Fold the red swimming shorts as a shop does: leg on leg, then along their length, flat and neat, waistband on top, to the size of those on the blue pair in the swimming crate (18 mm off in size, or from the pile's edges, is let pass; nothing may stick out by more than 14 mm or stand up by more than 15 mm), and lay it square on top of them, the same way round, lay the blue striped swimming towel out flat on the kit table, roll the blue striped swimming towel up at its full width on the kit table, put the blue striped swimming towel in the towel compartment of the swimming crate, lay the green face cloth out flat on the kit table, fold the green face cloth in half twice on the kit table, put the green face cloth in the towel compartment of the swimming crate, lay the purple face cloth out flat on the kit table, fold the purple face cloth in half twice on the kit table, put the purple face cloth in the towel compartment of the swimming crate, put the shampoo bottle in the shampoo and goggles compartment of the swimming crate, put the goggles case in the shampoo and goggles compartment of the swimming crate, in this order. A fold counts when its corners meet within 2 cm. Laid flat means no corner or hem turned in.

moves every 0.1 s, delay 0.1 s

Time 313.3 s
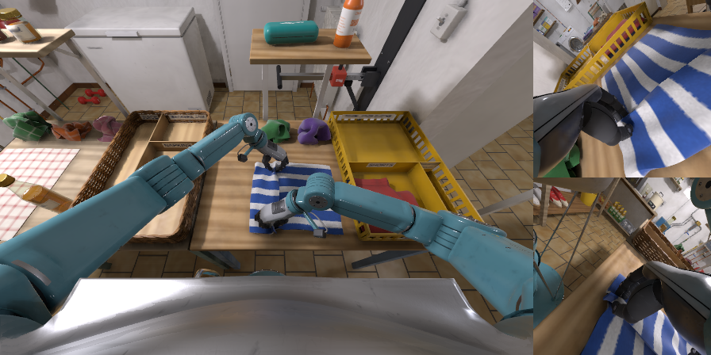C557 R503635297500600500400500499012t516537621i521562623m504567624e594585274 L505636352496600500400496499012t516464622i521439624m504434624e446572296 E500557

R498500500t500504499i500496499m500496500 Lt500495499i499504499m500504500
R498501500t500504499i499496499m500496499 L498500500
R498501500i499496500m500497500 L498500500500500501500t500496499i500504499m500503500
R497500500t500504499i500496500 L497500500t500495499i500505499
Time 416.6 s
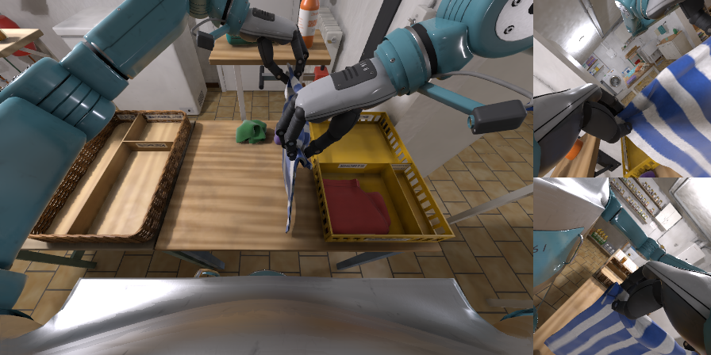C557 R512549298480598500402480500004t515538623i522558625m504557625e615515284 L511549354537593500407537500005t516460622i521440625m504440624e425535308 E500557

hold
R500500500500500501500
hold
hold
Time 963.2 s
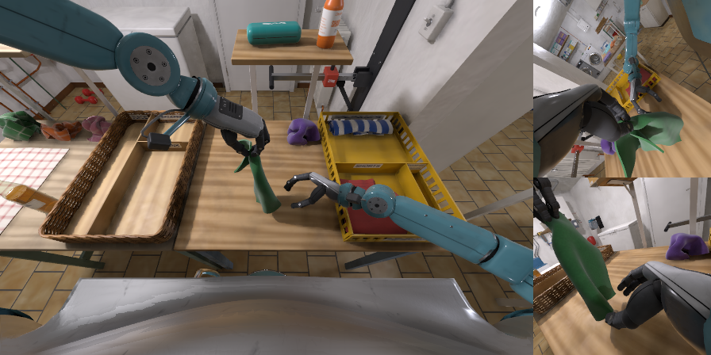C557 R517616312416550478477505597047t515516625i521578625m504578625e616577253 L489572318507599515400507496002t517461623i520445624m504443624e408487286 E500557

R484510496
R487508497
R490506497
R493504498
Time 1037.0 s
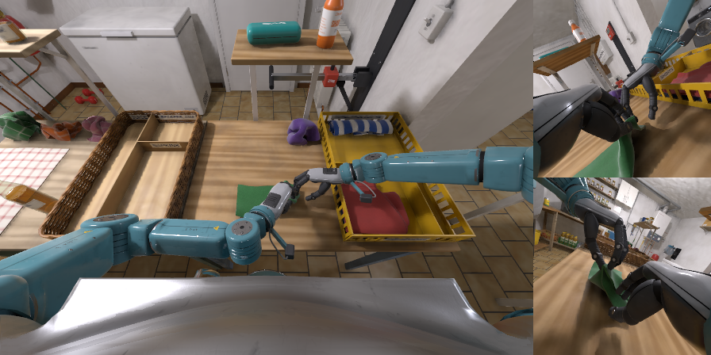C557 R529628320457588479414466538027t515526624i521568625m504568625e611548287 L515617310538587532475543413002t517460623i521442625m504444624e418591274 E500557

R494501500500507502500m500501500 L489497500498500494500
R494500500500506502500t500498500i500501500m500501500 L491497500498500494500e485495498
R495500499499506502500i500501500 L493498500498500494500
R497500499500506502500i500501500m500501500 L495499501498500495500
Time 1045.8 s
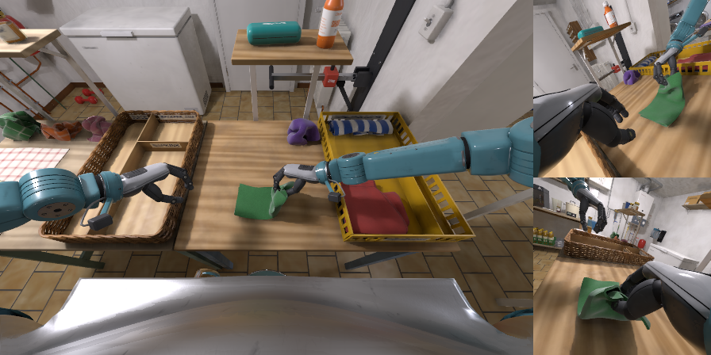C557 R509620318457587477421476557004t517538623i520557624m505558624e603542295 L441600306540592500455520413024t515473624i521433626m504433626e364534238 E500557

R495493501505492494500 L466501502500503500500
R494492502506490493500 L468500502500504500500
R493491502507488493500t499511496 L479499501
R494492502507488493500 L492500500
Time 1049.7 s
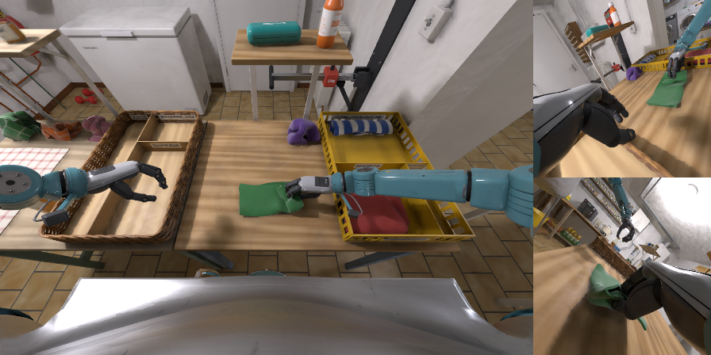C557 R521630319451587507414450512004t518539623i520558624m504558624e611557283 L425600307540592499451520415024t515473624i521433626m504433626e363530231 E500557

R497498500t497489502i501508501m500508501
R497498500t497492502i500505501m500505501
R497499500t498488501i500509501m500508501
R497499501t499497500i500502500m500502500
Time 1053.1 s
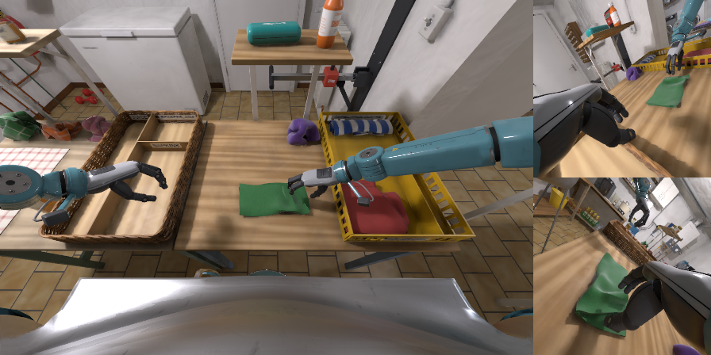C557 R529625320478598503403478514057t515511624i521583626m504583625e607535293 L425600307540592499451520415024t515473624i521433626m504433626e363530232 E500557

R502492500500500499500
R500497500
hold
hold
R498506507500494498500t500501500
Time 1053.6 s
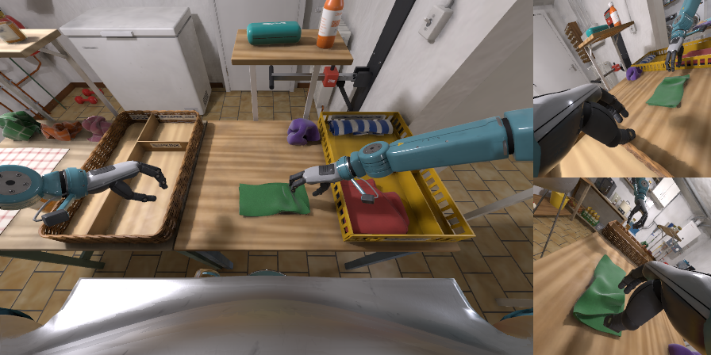C557 R529622320479598503403479514057t515511624i521583626m504583625e607530293 L425600307540592499451520415024t515473624i521433626m504433626e363530231 E500557

R497511513500487495500t500505500i500497500m500498500
R497514515500485494500t500502500i500498500
R497513514500485494500t500507500i500493500m500492500e476505515
R498512509500485494500i500493500m500492500e479509512
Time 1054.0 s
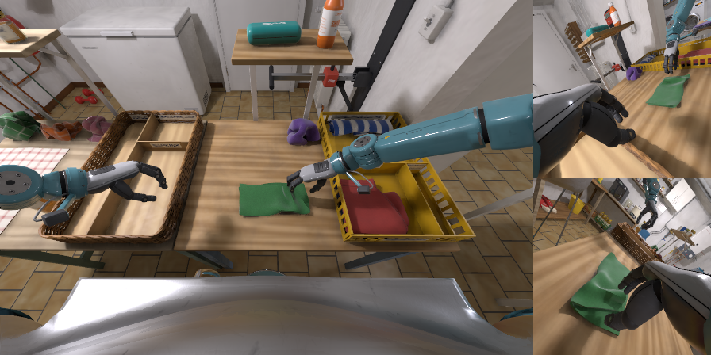C557 R529626324484599500401484499053t515513625i521581626m504582625e599530298 L425600307540592499451520415024t515473624i521433626m504433626e363530231 E500557

R498511506500486495500i500497500m500499500e481508510
R497510503500492497500t500501500i500498500m500498500e488509506
R498510501t500504500i500495500m500495500e496510501
R499509500m500495500e500509499
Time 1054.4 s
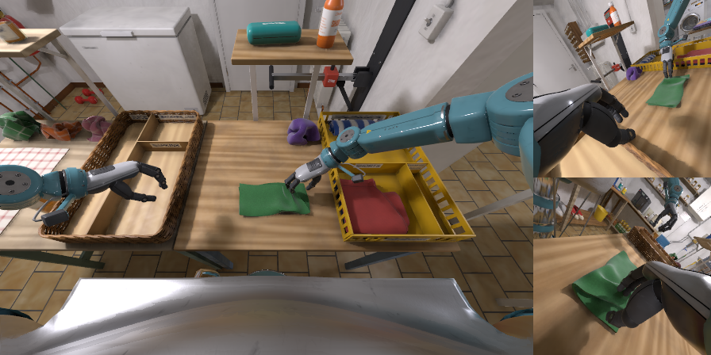C557 R528630327491600498402491481043t515518625i521576626m504577625e592534302 L425600307540592499451520415024t515473624i521433626m504433626e363530231 E500557

R499508500t500505500m500496500e500508499
R498507500t500504499i500497499e502508498
R498505501t500501500i500499500e502507498
R500505500501501499500e501505499
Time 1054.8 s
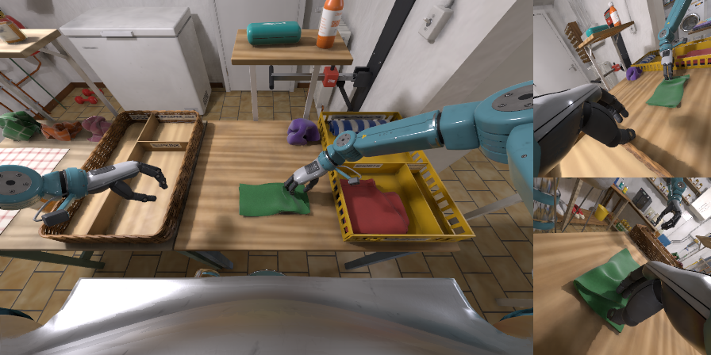C557 R527634327491600498402491481032t515523624i521570625m504571625e592538302 L425600307540592499451520415024t515473624i521433626m504433626e363530231 E500557

R499503500e501502499
R498502500500501498500e499501500
R499502500t500503500i500498500m500498500
R498502500t500504499i500497499
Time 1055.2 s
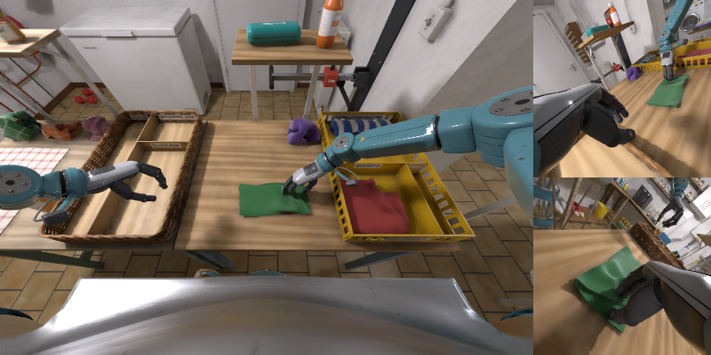C557 R527635327493600499402493482032t515523625i521570626m504570625e592540302 L425600307540592499451520415024t515473624i521433626m504433626e363530232 E500557

R498501499t500508499i500495499m500497500
R498501499t500511498i499493499m500497499
R497501499500500501500m500497499
R497501499t501507498i500494499m500497499
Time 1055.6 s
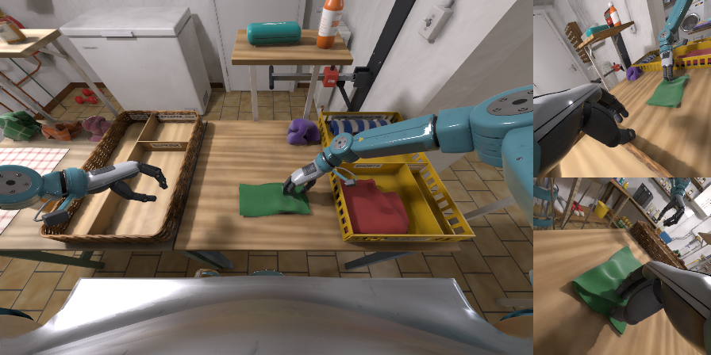C557 R526636327494600499402493483021t515530624i521565625m504567625e591540302 L425600307540592499451520415024t515473624i521433626m504433626e363530232 E500557

R498501500500500501500m500497500
R498501500500500501500t500503499i500496499
R499501500500500501500t500502500
Rm500499500
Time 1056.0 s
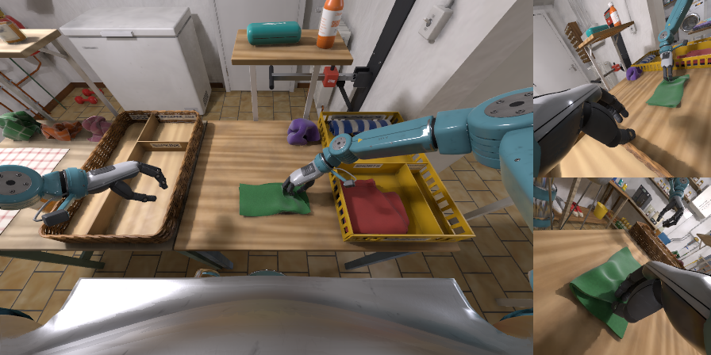C557 R525636327492600498402492483009t516537622i521560624m504563624e591541302 L425600307540592499451520415024t515473624i521433626m504433626e363530232 E500557

Rt500502500i500498500m500499500
Ri500497500
Rt500502500m500499501
Rt500503499i500497499m500498500
Rt500503500i500497499
Rt500502500
R500501500i500498500m500498500
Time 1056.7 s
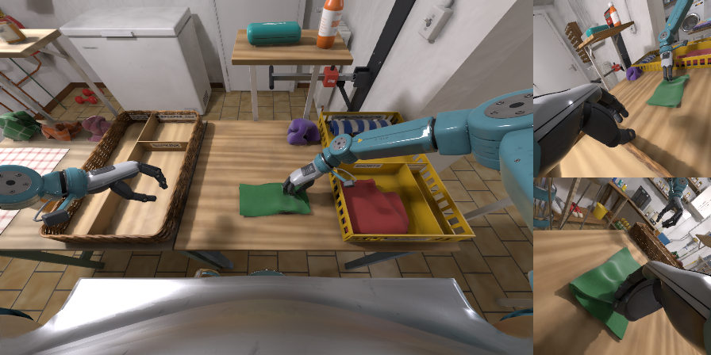C557 R525636327491600498402491483004t516540622i521557624m504560624e591541302 L425600307540592499451520415024t515473624i521433626m504433626e363530232 E500557

R499501500t500502500i500497500
Rt500503499m500498500
R499500500i500497499m500498500
Rt500503499m500497500
Rm500498500
hold
Ri500498500m500499500
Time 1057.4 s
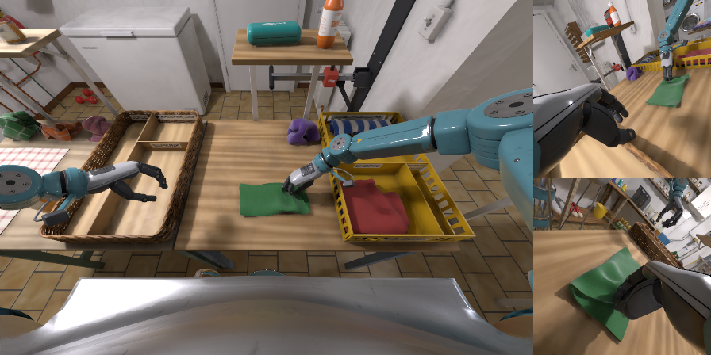C557 R524636327491600499402491483000t516542622i521553624m504557624e591541302 L425600307540592499451520415024t515473624i521433626m504433626e363530232 E500557

R500501500t500502500
hold
R501497500t500503499m500498499
R502494500t500504499i500498499
R502492501
R502492500m500499500
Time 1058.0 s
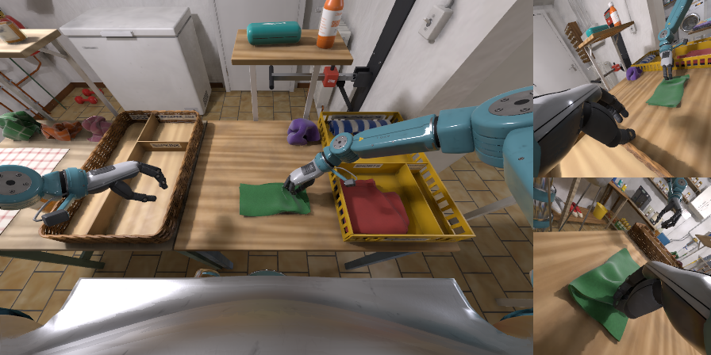C557 R525634327491600499402491483000t515543622i521553624m504555624e592540302 L425600307540592499451520415024t515473624i521433626m504433626e363530231 E500557

hold
Rt500495503i500503502m500501502
Rt500498503i500500502m500498502
Rt500500502i500498501m500497501
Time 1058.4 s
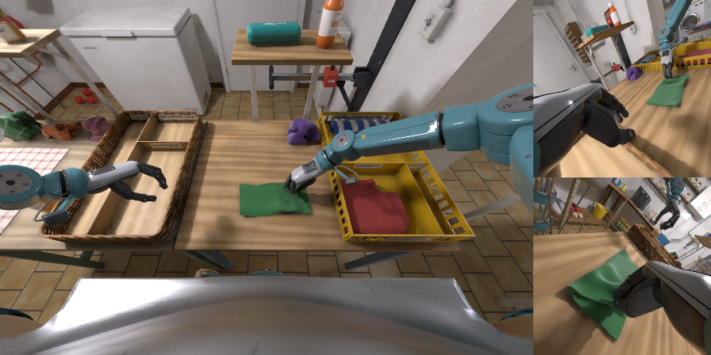C557 R525633327491600499402491483000t515541624i521555625m504556625e592538302 L425600307540592499451520415024t515473624i521433626m504433626e363530231 E500557

Rt500503500i500495500m500495500
Rt500505498i500497499m500499499
R500500501t501506498i499496498m500499499
R501499502500501501500t501503499i499499499m500502500
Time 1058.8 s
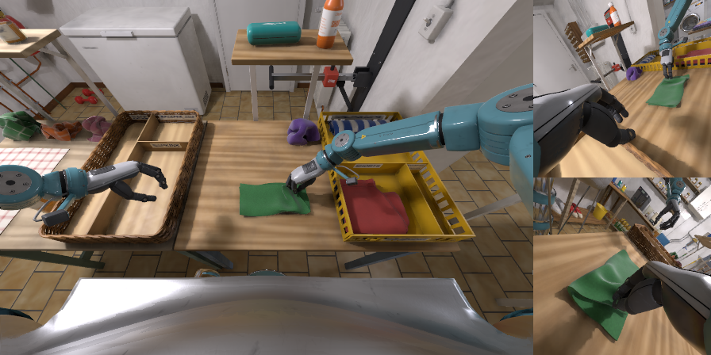C557 R525633327491600498402491483000t515542624i521552626m504552625e592538302 L425600307540592499451520415024t515473624i521433626m504433626e363530231 E500557

R502498504500502501500t500499500i500501500
R503499504500503501500t500491500i500507500m500508500
R503499504500503501500t500496500i500502500m500502500
R503500503500503501500t500492500i500506500m500506500
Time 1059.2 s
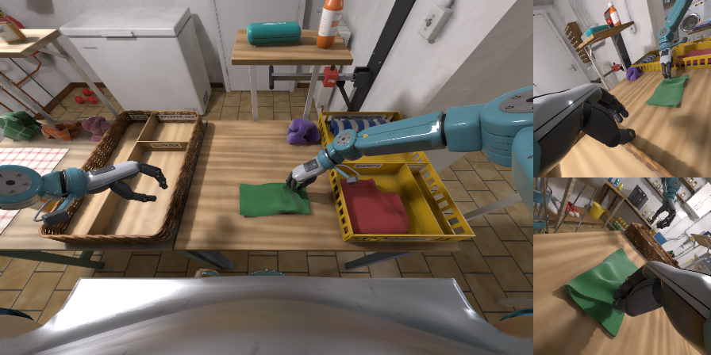C557 R526632328490599499402490486003t515538624i521556625m504557625e593539301 L425600307540592499451520415024t515473624i521433626m504433626e363530231 E500557

R503499503500503501500t500497500i500502500m500502500
R502500503500503501500t500492500i500508500m500508500
R502500503500503501500t500498500i500502500m500502500
R502502502t501494500i500507500m500506500
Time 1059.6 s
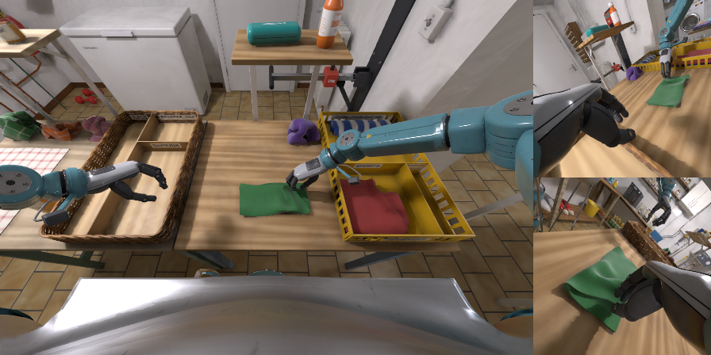C557 R527632330489599499401489490015t515532624i521562625m504562625e595539301 L425600307540592499451520415024t515473624i521433626m504433626e363530232 E500557

R502504502500500501500t501498500i500502500m500502500
R501507501500498500500t500493500i500507500m500507500
R501509501t500498500i500502500m500502500
R501508501500498500500t500493500i500506500m500506500
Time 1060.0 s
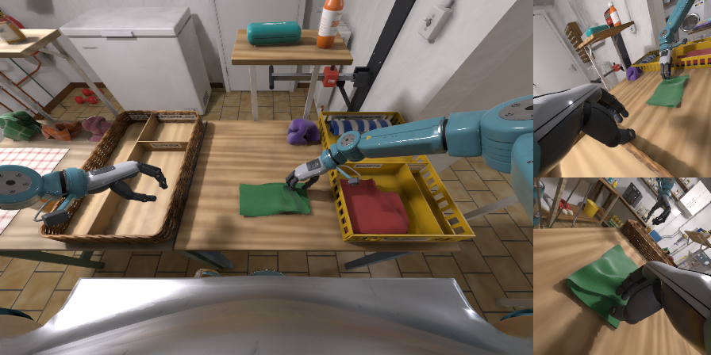C557 R528634330488599499401488489025t515527624i521567625m504567625e595541300 L425600307540592499451520415024t515473624i521433626m504433626e363530231 E500557

R501506501
R500503500500499500500
Rt500498500i500499500m500499500
R501502500500500501500t500499500i500499500m500500501
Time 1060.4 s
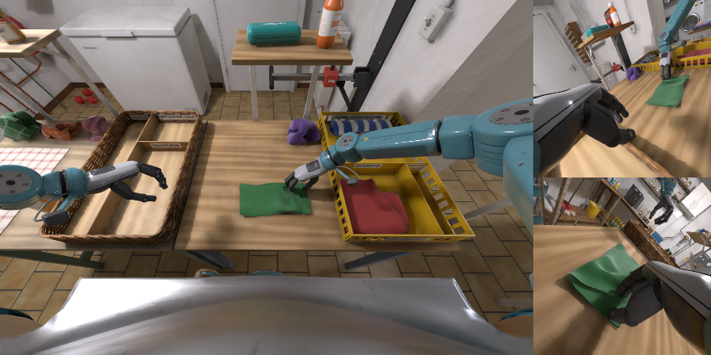C557 R528636331488599499401488488032t515524624i521571625m504571625e594543300 L425600307540592499451520415024t515473624i521433626m504433626e363530232 E500557

R503502500500500502500t500503500i500498500m500499500
R504502500499500503500
R504502500499500504500
R504501500499500504500t500501500i500498500
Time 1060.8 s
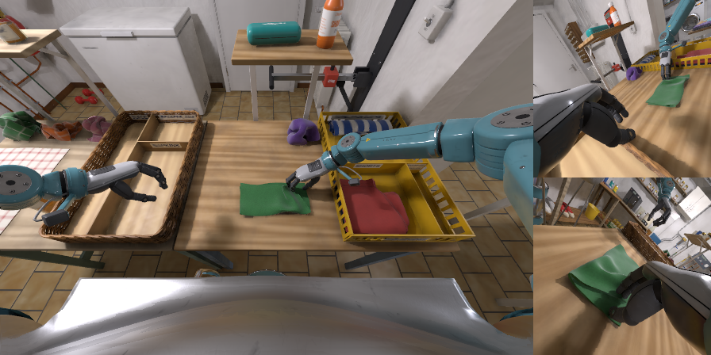C557 R529636331485599498402485488027t515527624i521569625m504570625e595545300 L425600307540592499451520415024t515473624i521433626m504433626e363530232 E500557

R505502500500499503500t500501500m500499500
R505502501500499503500
R505502501500500503500i500498499
R505502500499500503500t500499501m500499500
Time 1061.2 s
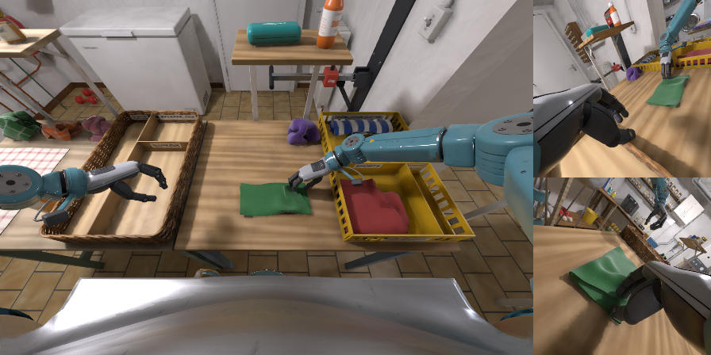C557 R530636331480598497403480487023t515531623i521568625m504569625e597547298 L425600307540592499451520415024t515473624i521433626m504433626e363530232 E500557

R505502500499500503500
R504502500499500504500m500499500
R503502500500500503500t500498501m500499500
R502502500500500502500i500499501m500499500
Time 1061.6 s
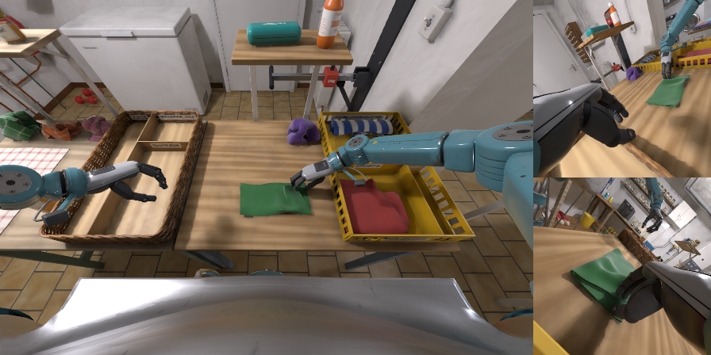C557 R531636331475597496404475487019t515533623i521566624m504569625e598550297 L425600307540592499451520415024t515473624i521433626m504433626e363530232 E500557

Rm500499500
Rt500497501i500498500m500498500
Rt500498501
Ri500498500m500498500
Ri500499500
Rt499500500i500498500m500498500
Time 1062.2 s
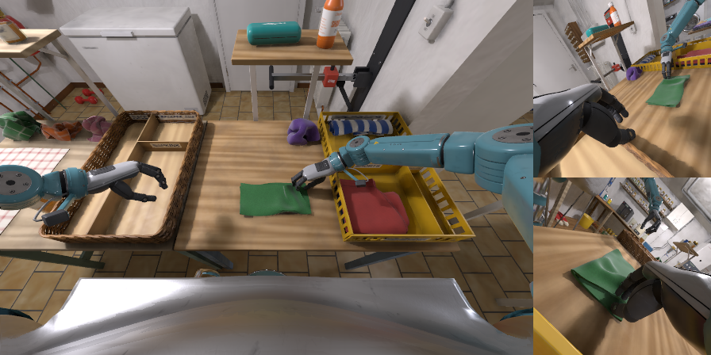C557 R531636331474596497404474487015t516535623i521564625m504566625e599550296 L425600307540592499451520415024t515473624i521433626m504433626e363530232 E500557

R500501500499501504500t500502499i500496499m500497499
R499500499499501508500t500503499
R497499499499501507500t500500501i500499500m500499500
R496499499t499493502i500504501m500503501
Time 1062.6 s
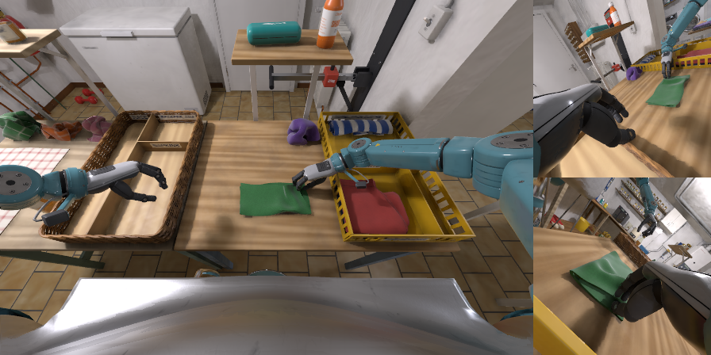C557 R531636331467594496406467488010t516537622i521560624m504563624e599553295 L425600307540592499451520415024t515473624i521433626m504433626e363530231 E500557

R496499500500500500500t499490502i500507501m500504501
R496499500500500499500i500504501m500502501
R497500500t500488500i500506500m500505500
R498500500500500499500t500489500
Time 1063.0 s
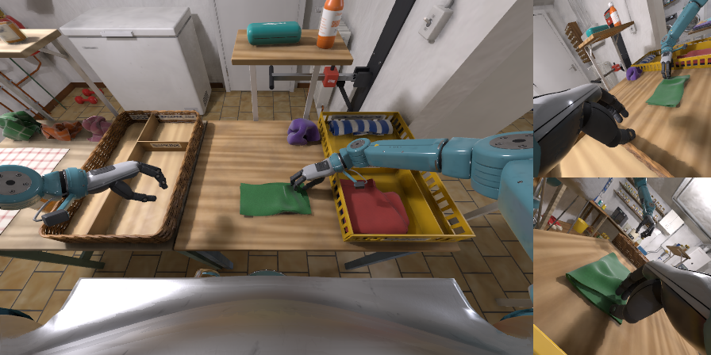C557 R529635331467594496406467489021t515530624i521566626m504566625e599553295 L425600307540592499451520415024t515473624i521433626m504433626e363530232 E500557

Rt500489501
R500501500500500499500
R500502499501500494500t499493501
R499504499501499489500t500497500
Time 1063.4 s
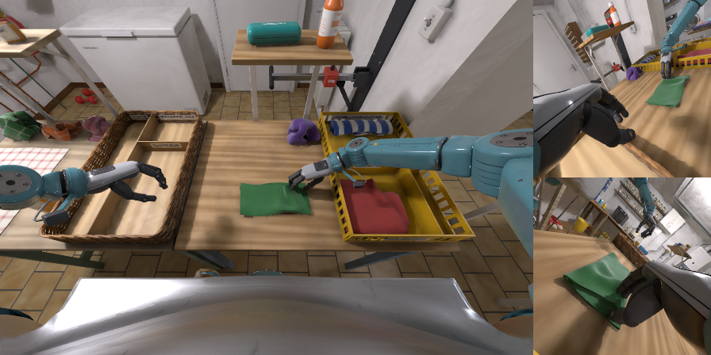C557 R529635331469595496406469489032t515523624i521570625m504570625e599552295 L425600307540592499451520415024t515473624i521433626m504433626e363530232 E500557

R498504499502499487500t500504500i500497500m500499500
R498504500502499487500t500501500i500499500
R499503500501500492500t500502500i500499500
R500502500500500497500t500505499i500496499m500497499
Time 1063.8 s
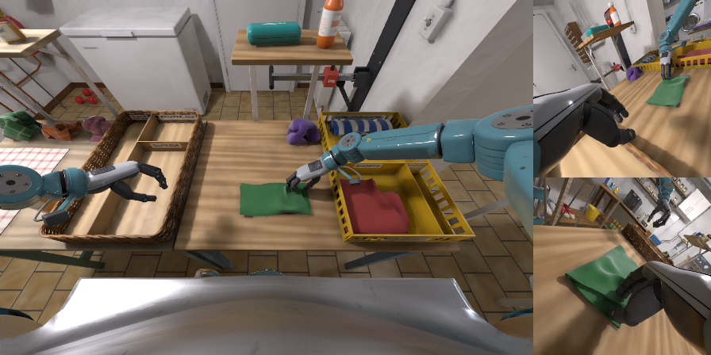C557 R528636331486599498402486487029t515525624i521569625m504570625e595545299 L425600307540592499451520415024t515473624i521433626m504433626e363530232 E500557

Rt500506499
Ri500496499
R500501499500500501500t500503500i500497500m500498500
R501501499t500503500
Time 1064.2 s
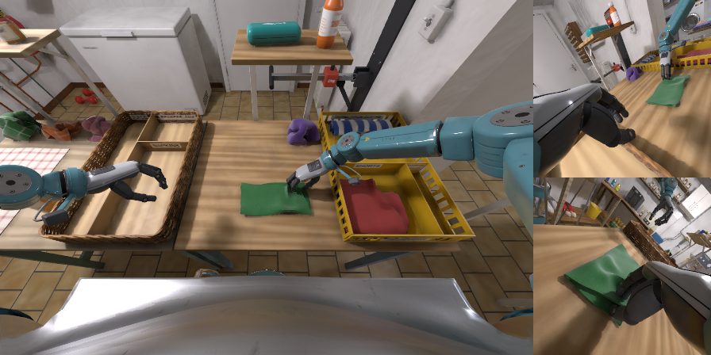C557 R529636331487599498402487487021t516530623i521565624m504567624e595544300 L425600307540592499451520415024t515473624i521433626m504433626e363530232 E500557

R502501500500500501500i500498500m500498500
R502501500499500501500t500503499i500497499m500498500
R502501500499500502500i500497499m500498500
R502501501t501502500m500498500
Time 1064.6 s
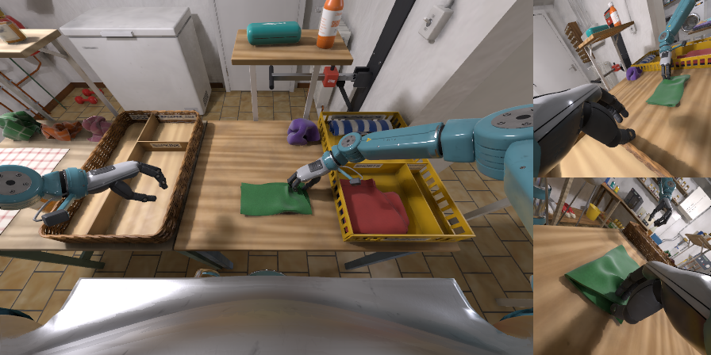C557 R529636331485599498402485487016t515533623i521562624m504565624e596545299 L425600307540592499451520415024t515473624i521433626m504433626e363530232 E500557

R503501501i500498500
R503501500500500501500
R503501500t500501500i500498500m500498500
Rt500502500i500497500
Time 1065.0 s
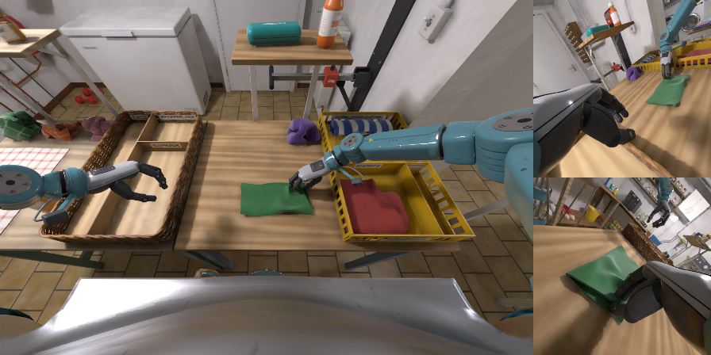C557 R530636331484599498402483487013t516535623i521561624m504564624e597546298 L425600307540592499451520415024t515473624i521433626m504433626e363530232 E500557

R502501501500500501500m500498500
R502501501m500498500
R502501500500500501500t500502500i500497499m500497500
R502501500
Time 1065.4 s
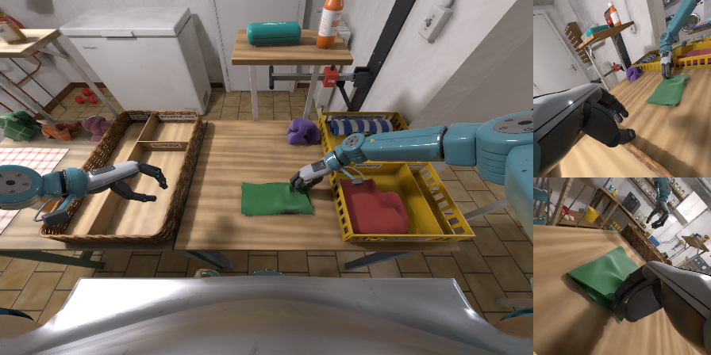C557 R531636331482598498402482487011t516536623i521561625m504563625e597547298 L425600307540592499451520415024t515473624i521433626m504433626e363530232 E500557

R502501500500501501500i500496499
Rt500502499m500497499
hold
Rt500502500
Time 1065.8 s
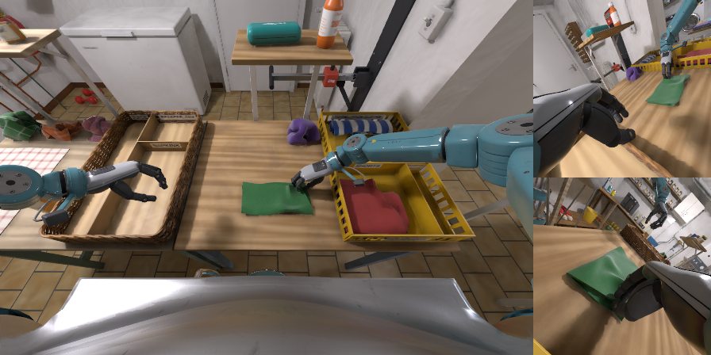C557 R531636331481598498403481488007t516537623i521558624m504561625e598547298 L425600307540592499451520415024t515473624i521433626m504433626e363530232 E500557

hold
hold
Ri500497499
Rt500502499m500497499
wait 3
R500498500500500502500
R500494500499500503500t500507498i499495499m500496499
R500492500499500503500t501510497i499493498m500495499
R500491500500501503500m500497499
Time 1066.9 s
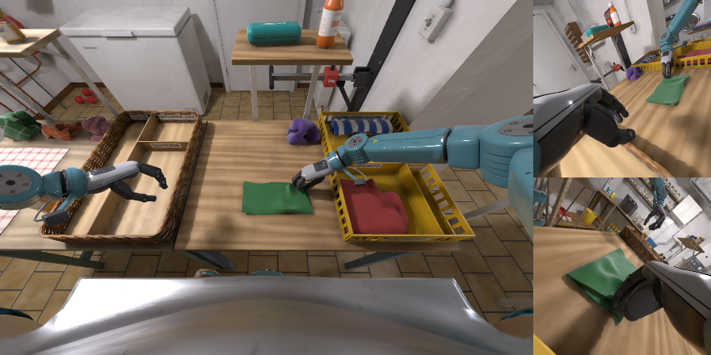C557 R531635331479598497403479488004t516539622i521556624m504559624e599547297 L425600307540592499451520415024t515473624i521433626m504433626e363530231 E500557

R501491498500503501500t500503499i500498499m500501500
R502490495500505499500t500496501i500503501m500504501
R503490491500506498500t499486502i500512501m500511501
R504489488500507498500t499490502i500507501m500505501
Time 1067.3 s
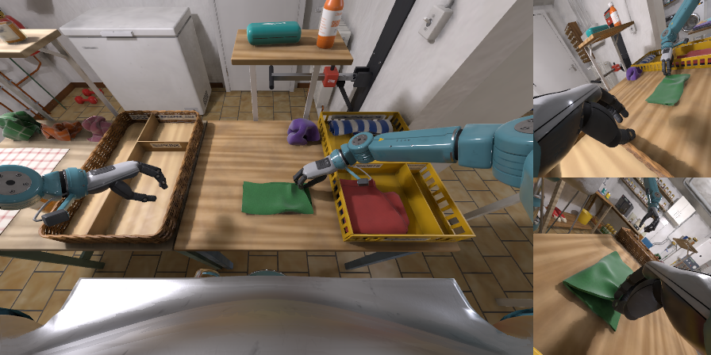C557 R532631330478597498403478492002t516540622i521556624m504558624e602545295 L425600307540592499451520415024t515473624i521433626m504433626e363530231 E500557

R504490486500507498500t499489502i500509501m500507501
R504491486500506498500t500496501i500503501m500502501
R504493489500506498500t500492500i500507500m500507500
R503495493500506498500t500489500i500510500m500511500
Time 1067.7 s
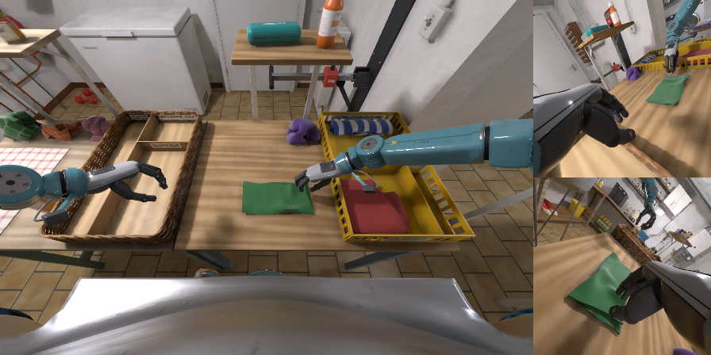C557 R533627325481598500402481501025t515527625i521567626m504567625e607538292 L425600307540592499451520415024t515473624i521433626m504433626e363530232 E500557

R501498496
hold
hold
hold
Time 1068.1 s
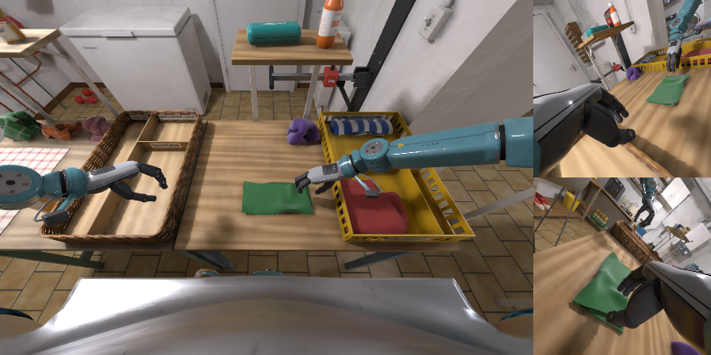C557 R534626323483598501402482507045t515517625i521576626m504577626e609535291 L425600307540592499451520415024t515473624i521433626m504433626e363530232 E500557

hold
hold
R500506500500500499500i500501500
R500513500500500498500
R501516500500500497500
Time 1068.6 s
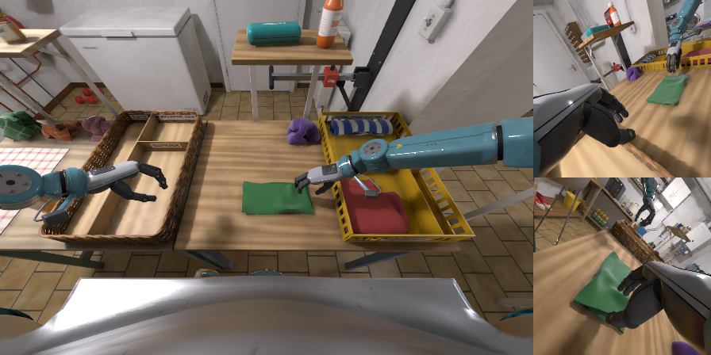C557 R534627323483599501402483506046t515516625i521577626m504577626e609536292 L425600307540592499451520415024t515473624i521433626m504433626e363530232 E500557

R501514500499500497500t501499500i500501500m500501500
R500512500500500497500
R500511499500500497500
R500509500
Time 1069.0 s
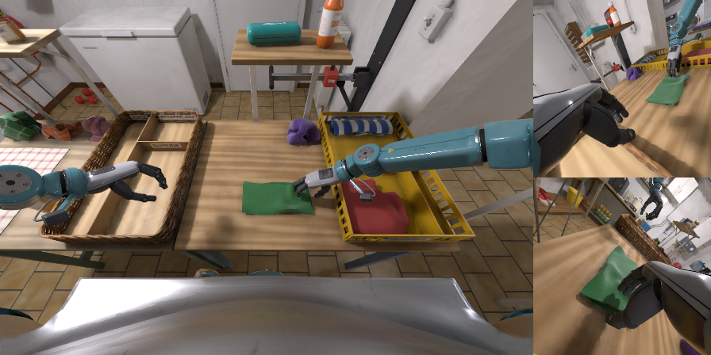C557 R535633323488599501401487506048t515516625i521578626m504578626e606538294 L425600307540592499451520415024t515473624i521433626m504433626e363530231 E500557

R500508500
R499506500
R499505500t500503500i500497500m500497500
Rt500505500m500498500
